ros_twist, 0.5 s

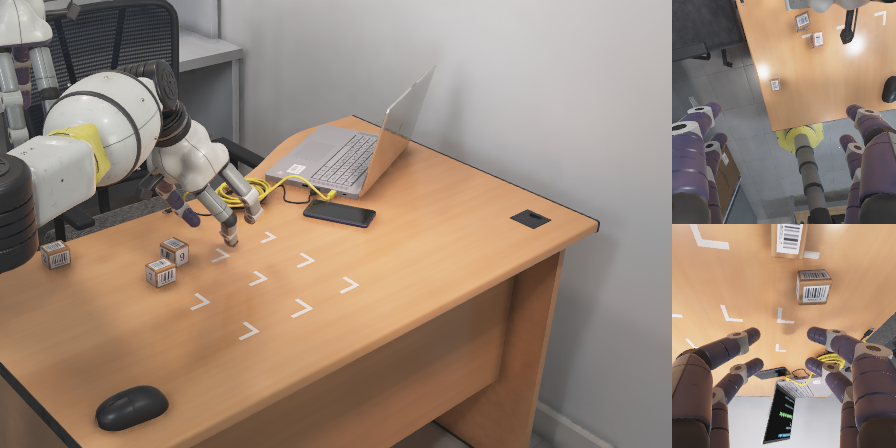R 957 207 86, 44 20 -88, -40 92 0, 77, tips 29 -51 235, 29 51 234, -29 51 234, -29 -50 234. L 625 254 303, 0 0 -100, 8 -100 0, 202, tips 29 117 235, 29 -117 234, -29 -117 234, -29 117 234. Camera 459 -1261 901, 40 79 -47, 90 -43 4

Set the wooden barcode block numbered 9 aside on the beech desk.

right_twist: {linear: {x: -0.097, y: 0.030, z: 0.014}, angular: {x: -0.13, y: 0.22, z: 0.34}}
right_gripper: {position: 0.077}
right_thumb: {thumb_x: 0.000, thumb_y: 0.000, thumb_z: 0.000}
right_index: {index_x: 0.000, index_y: 0.000, index_z: 0.000}
right_middle: {middle_x: 0.000, middle_y: 0.000, middle_z: 0.000}
right_ring: {ring_x: 0.000, ring_y: 0.000, ring_z: 0.000}
left_twist: {linear: {x: 0.000, y: 0.000, z: 0.000}, angular: {x: 0.00, y: 0.00, z: 0.00}}
left_gripper: {position: 0.202}
left_thumb: {thumb_x: 0.000, thumb_y: 0.000, thumb_z: 0.000}
left_index: {index_x: 0.000, index_y: 0.000, index_z: 0.000}
left_middle: {middle_x: 0.000, middle_y: 0.000, middle_z: 0.000}
left_ring: {ring_x: 0.000, ring_y: 0.000, ring_z: 0.000}
